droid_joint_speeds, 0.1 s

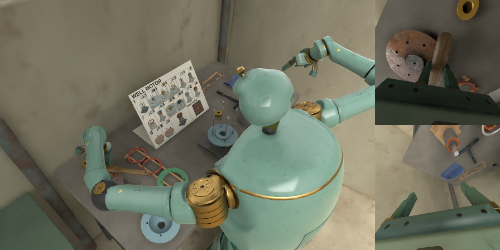R joints 77 125 -58 118 -108 70 -172, 341 -610 299, 55 -27 -79, 44 90 0, 110. L joints 80 41 -73 64 108 -105 -85, 600 344 47, 0 -1 -100, 64 -77 0, 29. Torso joints 278. Base. Camera -131 476 952, 55 -45 -70, -65 -76 -1

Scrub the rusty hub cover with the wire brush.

[0.00, 0.00, -0.01, -0.01, 0.01, -0.01, -0.01, 0.00, -0.07, 0.26, -0.09, 0.85, 0.05, -0.05, 0.62, 0.99, 0.000, 0.000, 0.000, 0.00]
